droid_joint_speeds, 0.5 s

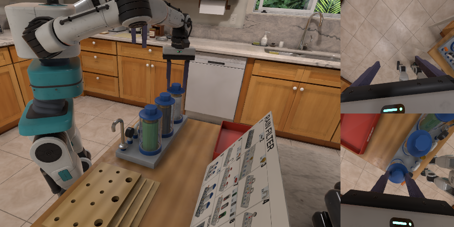R joints 116 34 -118 86 112 -79 151, 518 -203 201, 0 0 -100, -96 27 0, 57. L joints 118 48 -101 96 -70 98 -120, 460 252 295, 0 0 -100, 21 -98 0, 128. Torso joints 397. Base. Camera 163 -1021 536, 33 82 -47, 93 -35 5

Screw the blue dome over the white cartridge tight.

[0.11, 0.04, 0.03, 0.05, 0.06, -0.10, 0.02, 0.55, 0.00, 0.00, 0.00, 0.00, 0.00, 0.00, 0.00, 0.00, 0.002, 0.000, 0.000, 0.000]
